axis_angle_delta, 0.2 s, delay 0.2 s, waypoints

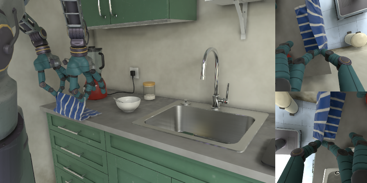R 637 311 1039, 12 18 -98, 98 12 14, 0, tips 0 -14 232, 37 125 232, 0 12 236, -37 124 232. L 637 575 1039, 8 -20 -98, -96 25 -13, 0, tips 0 14 232, 37 -124 232, 0 -13 236, -37 -142 225. Camera -82 -665 1332, 75 62 -23, 63 -78 -4

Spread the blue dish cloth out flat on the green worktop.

right position: 4.4 0.3 -3.9; rotation: 0.28 -0.60 0.75 3.1; thumb: 0.0 2.5 -1.2; index: 0.0 0.0 0.0; middle: 0.0 -3.8 -2.0; ring: 0.0 0.1 0.0
left position: 4.6 0.3 -4.0; rotation: -0.12 -0.39 -0.91 8.3; thumb: 0.0 -2.5 -1.2; index: 0.0 0.0 0.0; middle: 0.0 3.8 -2.0; ring: 0.0 0.0 0.0
